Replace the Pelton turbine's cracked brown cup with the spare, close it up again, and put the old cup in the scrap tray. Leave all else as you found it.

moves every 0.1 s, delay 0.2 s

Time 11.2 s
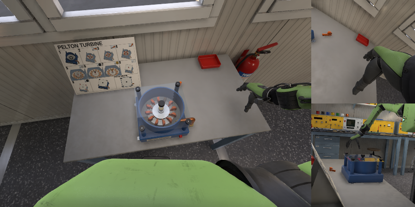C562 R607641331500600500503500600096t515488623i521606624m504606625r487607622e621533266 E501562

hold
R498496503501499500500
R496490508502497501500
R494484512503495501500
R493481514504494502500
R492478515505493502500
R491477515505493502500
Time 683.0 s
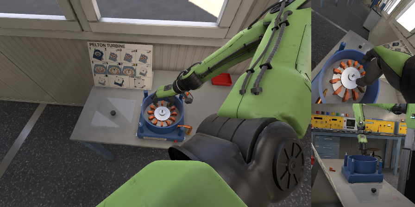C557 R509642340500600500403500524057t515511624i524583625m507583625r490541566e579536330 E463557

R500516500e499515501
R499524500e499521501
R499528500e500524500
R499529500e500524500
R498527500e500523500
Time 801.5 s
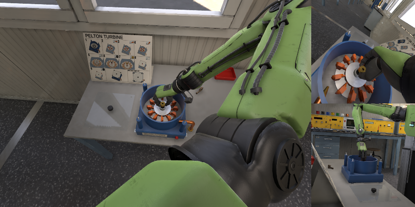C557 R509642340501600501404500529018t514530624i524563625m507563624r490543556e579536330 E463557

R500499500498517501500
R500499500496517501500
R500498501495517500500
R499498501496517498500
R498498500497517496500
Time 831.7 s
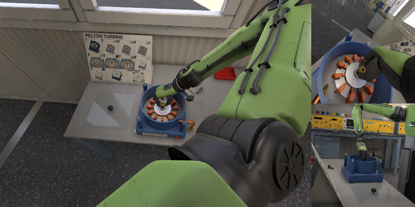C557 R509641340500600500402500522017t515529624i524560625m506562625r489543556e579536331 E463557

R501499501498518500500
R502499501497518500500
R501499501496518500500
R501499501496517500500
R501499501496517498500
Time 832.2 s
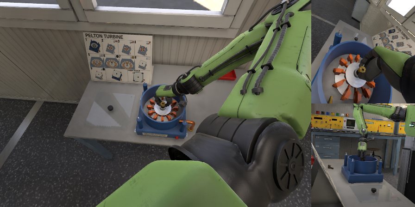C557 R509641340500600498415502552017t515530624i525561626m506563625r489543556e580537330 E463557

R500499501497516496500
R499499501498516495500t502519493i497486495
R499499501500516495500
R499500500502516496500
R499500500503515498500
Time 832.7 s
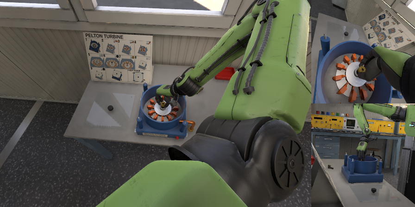C557 R509641340504600492434509575017t516530624i525562626m506563625r489543556e565530337 E463557

R499500500504514499500
R500501499504513500500
R500501499504513501500
R500501499503510502500
Rt500517494i497490496m500493497
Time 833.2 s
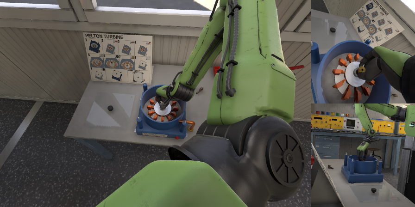C557 R509641340504600496456505590017t516530624i525561626m506562625r489543556e548528342 E463557

Rt501514496i497492497m500494498
hold
Rt501516495i498491497
Rt501508498i499495499m500497499
Rt500501500i501500500m500499500
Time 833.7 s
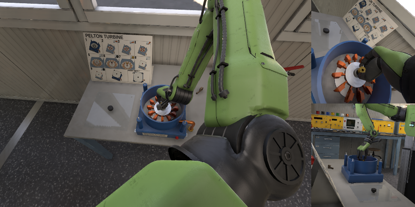C557 R509641341503600498462503592019t515529624i524562626m506562626r489543556e545528343 E463557

Rt500498500i500501500m500501500
Rt500497500i500503500m500503500
Rt500496500i499504500m500504500
Rt500493500i500509500m500509500r500499502
Ri500510500m500509500r501498506
Rr501497507
Rt500498500r501498506
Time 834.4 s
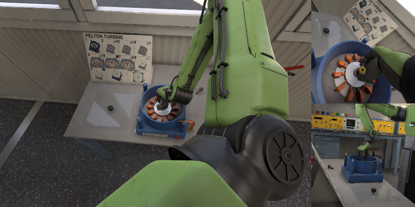C557 R509641340503600498462503592035t515522624i524571626m506571626r490542558e545528343 E463557

Rr500500504
Rr500500503
hold
R500500500499498500500r500500501
R500499500498493499500
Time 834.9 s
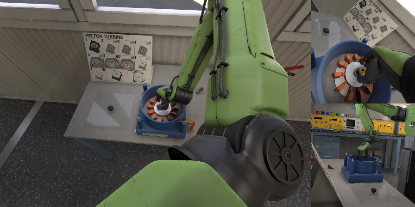C557 R509642340503600498462503592040t515520624i524574626m506574626r490540566e545528343 E463557

R500499500497489498500
R500499500497486499500
R500499501497486500500
R500499501497486502500
R500499500498485503500
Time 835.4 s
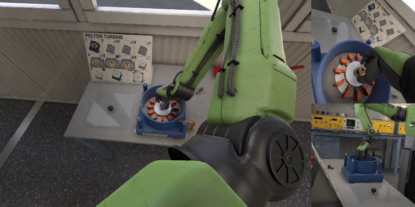C557 R509641340506600493445509583040t515520624i524574626m506574626r490540566e557528340 E463557

R501500500499484504500
R501500499501484505500
R501500499502484505500
R500501499504484503500
R500501499505483501500
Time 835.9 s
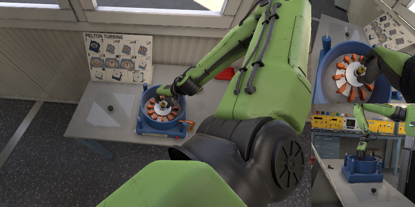C557 R509641340501600493425505566040t515520624i524574626m506574626r490540566e573533334 E463557

R499502499504483500500
R499501499504483500500
R499502499503483500500
R500502500501482500500
R500501500498482500500
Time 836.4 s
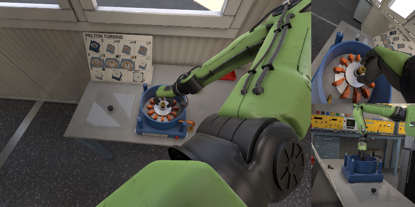C557 R509642340500600502407500537040t515520624i524574626m506574626r490540566e581538329 E463557

R500500501497482501500
R500499500497483501500
R500498500500483500500
R500498499502482499500
R499498499503482498500
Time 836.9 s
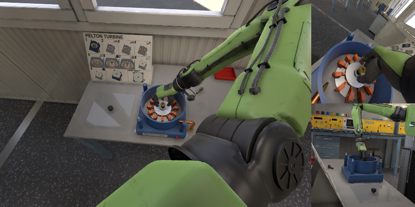C557 R509641339500600499400500505040t515520624i524574626m506574626r490540566e576534332 E463557

R499499499503483497500
R499499500503483497500
R500499500502483497500
R500500499502484498500
R500500499502484498500
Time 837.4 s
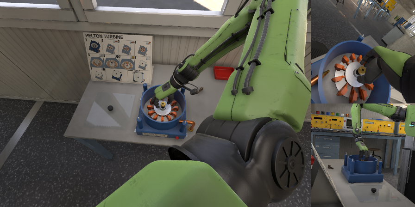C557 R510641339504600505404505473040t515520624i524574626m506574626r490540566e566529336 E463557

R499500500502484498500
R499500500501484498500
R500500500501485498500
R500500500500486498500
R500500500500486498500
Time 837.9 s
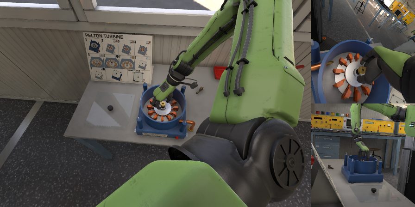C557 R510641339505599509416509447040t515520624i524574626m506574626r490540566e556525339 E463557

R500500500500486499500
R500500500500487499500
R500500500500491499500
R500499499500496499500
hold
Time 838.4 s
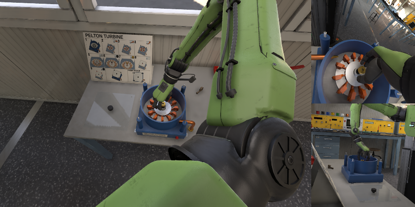C557 R510641339505599510430510429040t515520624i524574626m506574626r490540566e548524341 E463557

R500500500
Rt500505500i500494499m500494499
hold
Ri500494500m500494500
Rt500504500i500496500m500495500
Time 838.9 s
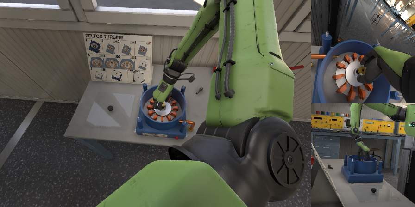C557 R510641339505599510431511429032t515523624i524570625m506570625r490540566e547524341 E463557

Ri500496500m500495500
Rt500504500i500495500m500495500
Rt500504500i500496500m501500500
Rt500504500i500496500
Rt500499500i500495500
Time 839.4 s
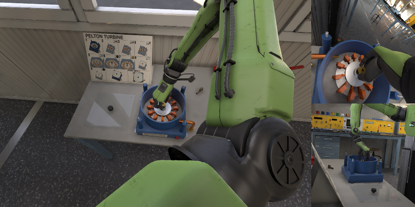C557 R510641339505599510431511429021t515528624i524563625m506565626r490540566e547524341 E463557

Rt500507498i499497499m499494498
Rt501513496i498494498m499491497r500500497
Rt501510497i499497498m499494498
R500500501500502500500t501511497i499495498m500494498r500500497
R500500501500507501500t501512497i499494498m500493498r500500497
R500500500500512501500t501513496i499493498m500492497
R500500500500513501500t501514496r500500497
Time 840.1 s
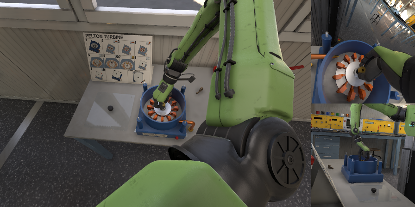C557 R510641339505599510429511430019t515530624i524563625m506564625r490540563e549524341 E463557

R500500500500514501500r500500497
R499500500500515501500t502514496i498493498m500491497
R500499500500515502500t502515496i498492498r500501498
R500499500500515502500t502516495r500501498
R500500501499516502500m500491496
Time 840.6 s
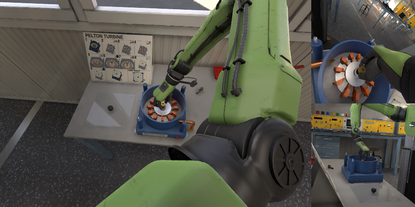C557 R510641339506600508415509448018t514530624i524562625m506564625r490540558e556525339 E463557

R500500501498516502500t503517495i499491497m500490496r500501499
R500500501498517503500
R500500501498517503500
R500500501497517502500i498491497m499490496r499501499
R500501501497517502500t502518495
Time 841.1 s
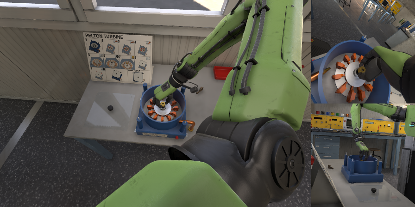C557 R510641339503600504403504478017t515530624i525562625m507564625r490542556e569530335 E463557

R500502501497517502500t502518494m499489496
R501502501497518502500
R500503501499518501500
R500503500502518500500
R500502500503518499500
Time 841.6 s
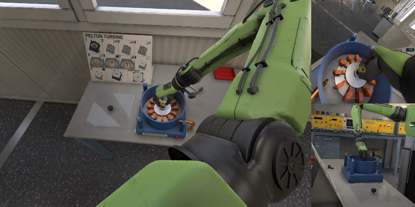C557 R509641340500600498400500510017t515530624i524562625m506563625r489543555e577535332 E463557

R501501500502518499500
R501500501500517499500
R501500501498517500500
R501499501497517501500
R501499501496518501500
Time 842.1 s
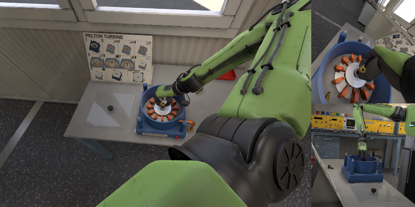C557 R509641340501600500409501541017t515530624i524561625m506562625r489543555e580537330 E463557

R501499501496517499500
R500499501496517497500
R499499501497516496500i497489496m500491496
R499499501498516495500
R499500501500516495500
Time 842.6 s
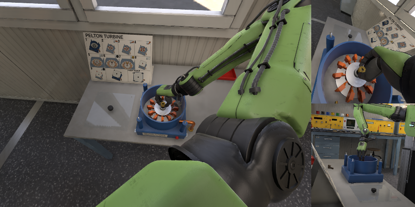C557 R509641340501600493426506567017t516530624i525562625m506563625r489543555e573533333 E463557

R499500500502515496500
R499500500503514498500
R500501500504514499500
R500501500504514500500
R500501499504513501500
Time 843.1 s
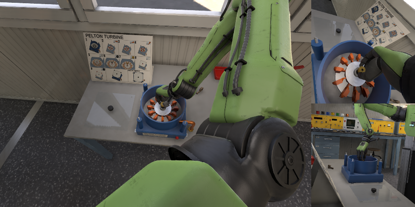C557 R509641340505600493448508585017t516530624i524562625m506562625r489543555e554528341 E463557

R501501499503509502500t499519494i498490497
R501501500502504501500
R501501500501501500500
hold
hold
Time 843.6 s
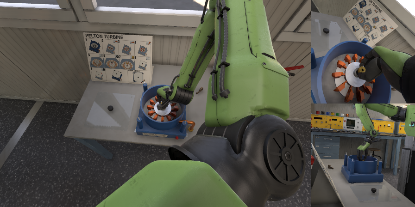C557 R509641340502600498462503593017t515530624i523562625m506562625r489543555e545528343 E463557

Rt500510497i499495498m500496498
Rt501500500i500501500m500499500
Rt500498500i500502500m500501500
Rt500497500i500503500m500503500
Rt499497500i500503500m500504500
Rt499493500i500508500m500508500r500499503
Rt500493500i500509500m500508500r501498506
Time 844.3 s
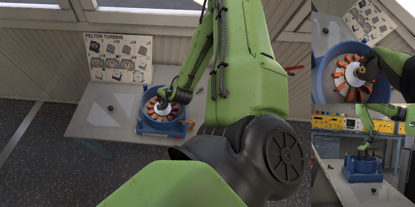C557 R509641341503600498462503593023t515527624i524565625m506565625r489543555e545528343 E463557

Rm500506500r501497507
Ri500503500r500499506
Rr500500504
R499500500499497500500r500500503
R499500500498492499500
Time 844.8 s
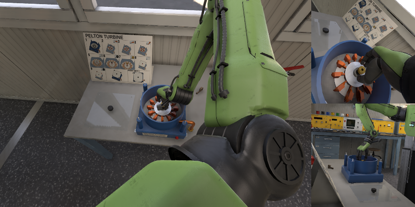C557 R509642341503600498462503593039t515520624i524574625m506574625r490540563e545529343 E463557

R499499501497489498500
R500499500497487499500
R500499500497486501500
R500499500497485502500
R501499500497485503500
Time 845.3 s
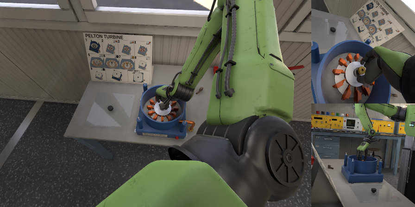C557 R509641340506600494450508586040t515520624i524574625m506574625r490540566e552528341 E463557

R502499500498485504500
R501500500501484504500
R501501499503484504500
R500501499504484503500
R500500499504483502500
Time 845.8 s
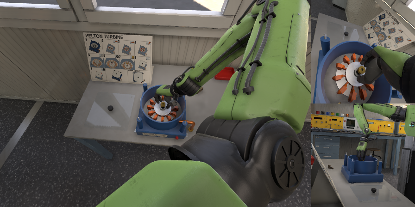C557 R509641340502600494425506566040t515520624i524574625m506574625r490540566e576535332 E463557

R499501499504483501500
R499501499504483500500
R500502500503482499500
R500502501501482500500
R500501501498482501500
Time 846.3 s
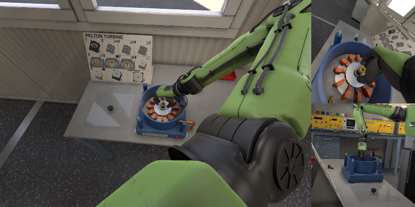C557 R509641340500600501408500540040t515520624i524574625m506574625r490540566e581537329 E463557

R500500501497483501500
R500498500498483500500
R500498499500482499500
R500498499501482499500
R500499499502483498500
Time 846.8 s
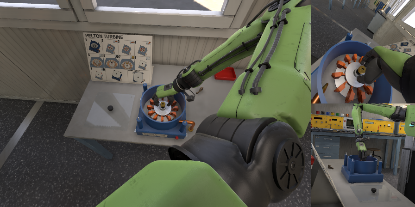C557 R509642340500600499400500508040t515520624i524574625m506574625r490540566e576534332 E463557

R500499499503483498500
R499499500503483498500
R499499499503483497500
R499500499503483497500
R500500499502484498500
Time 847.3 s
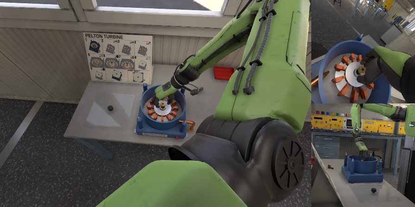C557 R510641339503600504403503476040t515520624i524574625m506574625r490540566e567529336 E463557

R500500500501484498500
R500500500501485498500
R499500500501485498500
R499500499501485498500
R500500499500486498500
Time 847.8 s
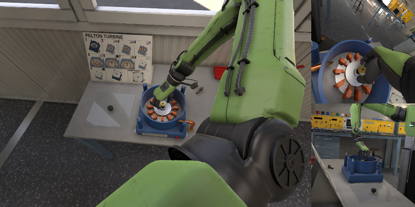C557 R510641339505600508414508450040t515520624i524574625m506574625r490540566e556526339 E463557

R500500499499487499500
R500500500499487499500
R500500500500490499500
hold
hold
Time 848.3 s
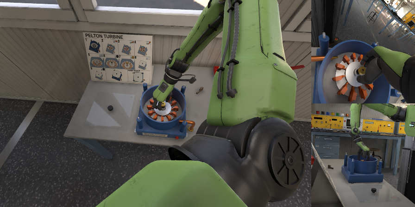C557 R510641339505599509430510430040t515520624i524574625m506574625r490540566e547524341 E463557

R500499500500500500500
Rt500505500i500495500m500495500
hold
R500500500i500495500m500495500
Rt500503500i500495500m500495500
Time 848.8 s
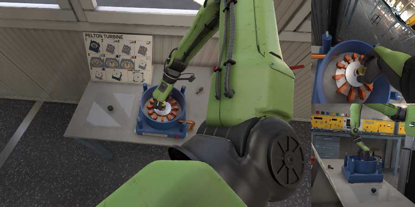C557 R510641339505599509431510428035t515522624i524572625m506571625r490540566e547524341 E463557

Rt500503500i500495500m500495500
Rt500503500i500495500m500495500
Rt500504500i500495500m500495500
Ri500495500m500500499
Rt499504500i500495500
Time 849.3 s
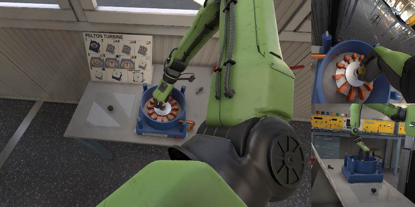C557 R510641339505599509431510428023t516527624i524564625m506565626r490540566e547524341 E463557

Rt500506499i499497499m500495498
Rt501512496i499494497m500491497r500500497
Rt501509498i499496498m500493499
R500500500500503500500t501510497i499494498m500494498r500500497
R500500500501508500500t501512497i499493498m500493498r500500497
R500500500501512501500t501513496m500492497
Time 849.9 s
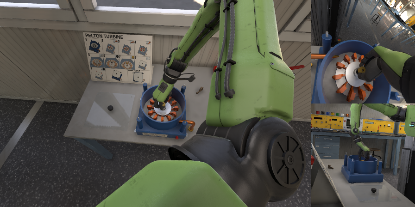C557 R510641339505599509431510428019t516529624i524562625m506563625r490540563e548524341 E463557

R500499500501513501500r500500497
R500499500500514501500r500501497
R500499500500514501500t502515496i498493498m500491497
R501500501499515502500t502513496m500492497r500501498
R501500501499515502500t502514496m499491497r500501498
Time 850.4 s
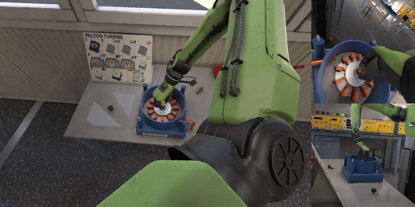C557 R510641339506599509417509446018t515529624i524561625m506563625r490541559e556525339 E463557

R501500501499516502500t502515495i499491497m499489495
R501500501499516502500t502517495i498490497m499488495r500501499
R500500501498517503500t502515496i498491497m500489496r500502499
R500500501497517503500t503516495i498490497m500488495
R501500501497517502500t503518494i498489496
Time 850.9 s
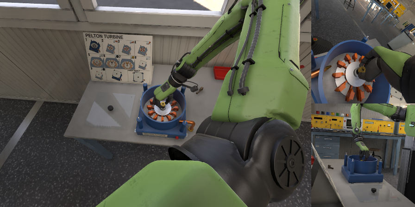C557 R510641339504600506405506468017t515531624i524562625m506564626r490542556e565528337 E463557

R500501501497517502500t502516495i499490497m500489495
R500501502497518502500t502517494i498489496m500488494
R500501502497518502500m500488495
R500502501499518501500m500489495
R500502501502518500500
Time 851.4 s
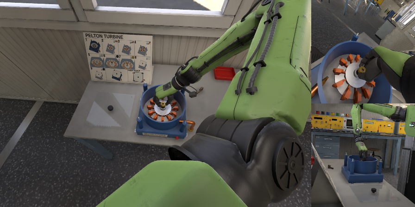C557 R509641340500600499400500503017t516530624i524562625m506563625r490544555e575534332 E463557

R500502501503518499500
R501501501503518499500
R501500501501518499500
R501499501498517500500
R501499501497517501500
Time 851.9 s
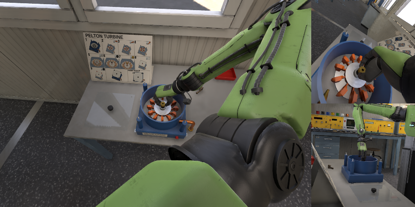C557 R509641340501600501406500535017t516529624i524561625m506562625r490544555e580537330 E463557

R501498501496517500500
R501498501496517499500t502516496i498493498m499491497
R500499501496517498500t502517495i498490497m499490496
R499499500497517496500t501518494m499489495
R499499500499516495500i498488496
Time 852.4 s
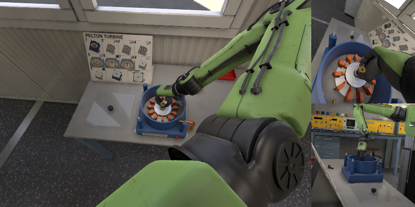C557 R509641340500600494422504562018t517530624i524562626m506563625r490544555e577535332 E463557

R498500500500515496500t500517494
R498500500502515497500
R499500499503515498500
R499501499504514499500
R500501499504513500500
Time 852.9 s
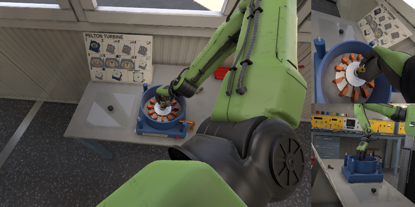C557 R509641340505600493443509582017t517530624i524562626m505562625r490544555e558528340 E463557

R500501499504513501500
R500502499503510502500t499517495i498491497m500492497
Rt499514495i498492497m500493497
Rt500512497i499494498m501494498
hold
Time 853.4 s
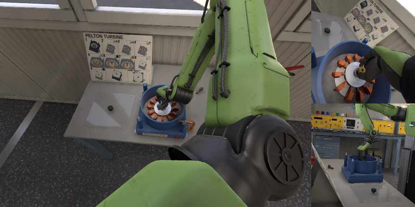C557 R509641341502600498462503593017t515529624i524561625m505562625r490544555e545528343 E463557

hold
Rt500507498i499497499m500497499
Rt500501500i499500500m499500500
Rt500499500i500502500m499501500
Rt500497500i500503500m500503500
Rt500496500i500504500m500504500
Rt500492500i500509500m500509500r500499502
Rt500494500i500509500m500509500r500497506
